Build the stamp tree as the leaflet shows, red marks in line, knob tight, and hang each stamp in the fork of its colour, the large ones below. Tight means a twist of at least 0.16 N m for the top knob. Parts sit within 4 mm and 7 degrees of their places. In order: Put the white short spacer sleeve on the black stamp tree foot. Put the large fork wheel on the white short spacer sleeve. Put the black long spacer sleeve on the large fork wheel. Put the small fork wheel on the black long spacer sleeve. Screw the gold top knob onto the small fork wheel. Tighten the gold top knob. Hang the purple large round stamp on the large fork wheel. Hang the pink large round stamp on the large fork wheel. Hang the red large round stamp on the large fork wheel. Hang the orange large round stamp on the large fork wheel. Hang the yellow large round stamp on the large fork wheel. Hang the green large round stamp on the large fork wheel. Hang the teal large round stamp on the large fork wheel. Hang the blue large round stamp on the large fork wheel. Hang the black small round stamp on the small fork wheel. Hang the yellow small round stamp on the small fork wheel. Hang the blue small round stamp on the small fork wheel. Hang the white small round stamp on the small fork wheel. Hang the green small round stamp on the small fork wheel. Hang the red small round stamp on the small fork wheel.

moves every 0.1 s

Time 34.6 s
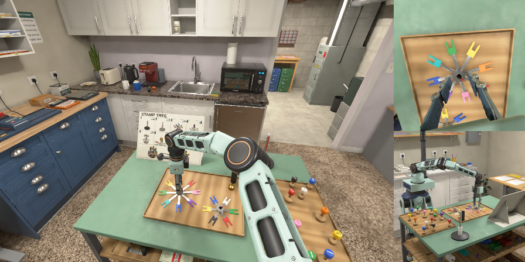C530 R477667400500600500500500600048e531569336 E511531

R498517501
R498512501
R500506500
hold
hold
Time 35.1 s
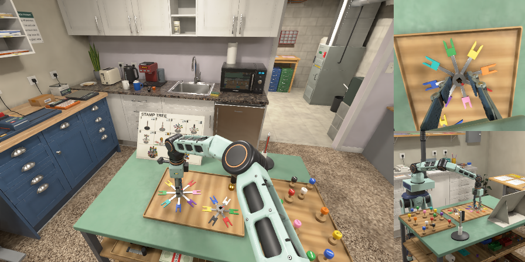C530 R477671400500600500500500600048e530573336 E511531

hold
hold
hold
R499500501
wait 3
R501500499500500500493
